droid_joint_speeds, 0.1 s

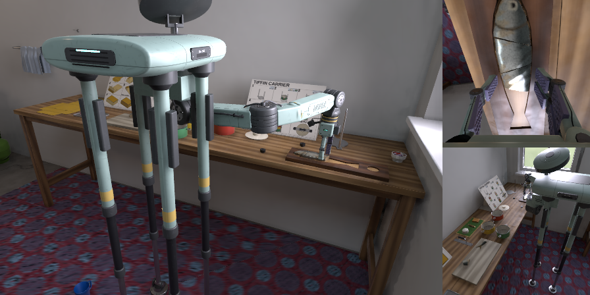R joints 108 96 -87 79 -85 94 -112, 445 -556 45, 0 0 -100, 99 -13 0, 66. Torso joints 604. Base. Camera -757 -588 548, 84 37 -40, 41 -91 2

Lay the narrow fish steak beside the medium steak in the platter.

[-0.01, 0.17, 0.12, -0.07, 0.13, 0.15, -0.03, 0.45, 0.000, 0.000, 0.000, 0.00]
